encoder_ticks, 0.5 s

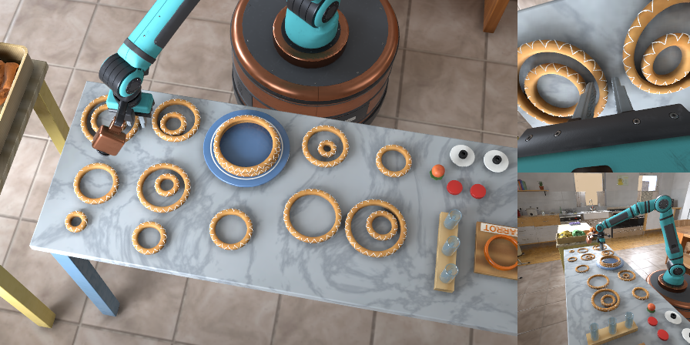R joints 25 16 99 0 65 -35, 725 -305 19, 0 0 -100, -17 98 0, 27. Camera 1485 315 1620, -41 -15 -90, -33 95 -1
2328,2235,3170,2047,2784,1655,27

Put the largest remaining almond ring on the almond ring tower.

2328,2236,3173,2047,2780,1654,27
